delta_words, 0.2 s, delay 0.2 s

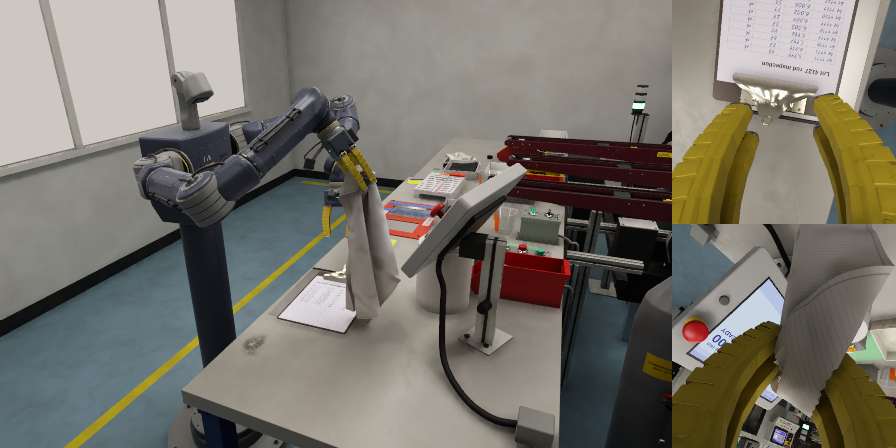R 73 362 1124, 57 81 -16, -18 31 94, 1. L -8 634 1429, -3 94 -35, -99 2 14, 51. Camera 1661, -1 38 92, 100 3 0

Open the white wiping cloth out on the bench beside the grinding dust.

R right 1 down 8 near 5 cw 1 close 1 L left 1 down 5 away 3 tipaway 3 cw 2 close 1
